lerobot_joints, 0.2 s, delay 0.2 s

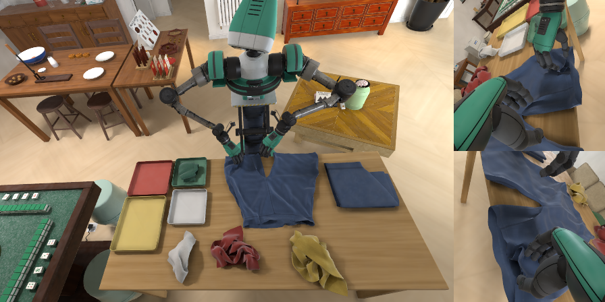R joints 65 67 -97 126 41 -35 28, 364 -126 31, 0 0 -100, 67 75 0, 34, tips 15 22 124, 21 71 125, 4 72 125, -12 72 121, -28 74 109. L joints 69 56 -83 125 63 -50 12, 387 56 124, 0 0 -100, -50 87 0, 48, tips 15 -16 124, 21 -78 125, 4 -78 125, -13 -79 121, -28 -81 109. Torso joints 286. Base. Camera 1143 -76 1108, -61 -8 -79, -1 100 -9
{"right_j1.pos": 64.8, "right_j2.pos": 66.9, "right_j3.pos": -97.1, "right_j4.pos": 125.6, "right_j5.pos": 40.9, "right_j6.pos": -35.3, "right_j7.pos": 28.3, "right_grip.pos": 36, "right_thumb_x.pos": 15.1, "right_thumb_y.pos": 22.3, "right_thumb_z.pos": 124.2, "right_index_x.pos": 20.8, "right_index_y.pos": 71.3, "right_index_z.pos": 125.5, "right_middle_x.pos": 3.9, "right_middle_y.pos": 71.6, "right_middle_z.pos": 125.1, "right_ring_x.pos": -12.3, "right_ring_y.pos": 71.9, "right_ring_z.pos": 121.3, "right_little_x.pos": -27.7, "right_little_y.pos": 73.9, "right_little_z.pos": 109.0, "left_j1.pos": 69.4, "left_j2.pos": 56.4, "left_j3.pos": -83.3, "left_j4.pos": 125.4, "left_j5.pos": 63.0, "left_j6.pos": -49.7, "left_j7.pos": 11.6, "left_grip.pos": 50, "left_thumb_x.pos": 15.1, "left_thumb_y.pos": -15.6, "left_thumb_z.pos": 123.8, "left_index_x.pos": 20.8, "left_index_y.pos": -78.4, "left_index_z.pos": 125.2, "left_middle_x.pos": 3.8, "left_middle_y.pos": -78.1, "left_middle_z.pos": 125.2, "left_ring_x.pos": -12.8, "left_ring_y.pos": -79.1, "left_ring_z.pos": 121.4, "left_little_x.pos": -27.7, "left_little_y.pos": -80.6, "left_little_z.pos": 109.4, "t1.pos": 286.2, "forward.pos": 0.0, "left.pos": 0.0, "turn_left.pos": 0.0}

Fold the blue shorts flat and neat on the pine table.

{"right_j1.pos": 65.1, "right_j2.pos": 67.1, "right_j3.pos": -97.0, "right_j4.pos": 126.0, "right_j5.pos": 41.4, "right_j6.pos": -35.6, "right_j7.pos": 28.1, "right_grip.pos": 35, "right_thumb_x.pos": 15.0, "right_thumb_y.pos": 21.7, "right_thumb_z.pos": 124.1, "right_index_x.pos": 20.7, "right_index_y.pos": 71.6, "right_index_z.pos": 125.3, "right_middle_x.pos": 4.2, "right_middle_y.pos": 71.8, "right_middle_z.pos": 125.2, "right_ring_x.pos": -12.2, "right_ring_y.pos": 71.4, "right_ring_z.pos": 121.3, "right_little_x.pos": -27.4, "right_little_y.pos": 74.0, "right_little_z.pos": 108.9, "left_j1.pos": 69.4, "left_j2.pos": 56.4, "left_j3.pos": -83.3, "left_j4.pos": 125.4, "left_j5.pos": 63.0, "left_j6.pos": -49.7, "left_j7.pos": 11.6, "left_grip.pos": 49, "left_thumb_x.pos": 15.2, "left_thumb_y.pos": -15.6, "left_thumb_z.pos": 123.9, "left_index_x.pos": 20.5, "left_index_y.pos": -77.8, "left_index_z.pos": 125.3, "left_middle_x.pos": 3.8, "left_middle_y.pos": -78.1, "left_middle_z.pos": 125.1, "left_ring_x.pos": -12.8, "left_ring_y.pos": -79.1, "left_ring_z.pos": 121.4, "left_little_x.pos": -27.6, "left_little_y.pos": -80.4, "left_little_z.pos": 109.5, "t1.pos": 286.2, "forward.pos": -0.1, "left.pos": -0.1, "turn_left.pos": 0.0}
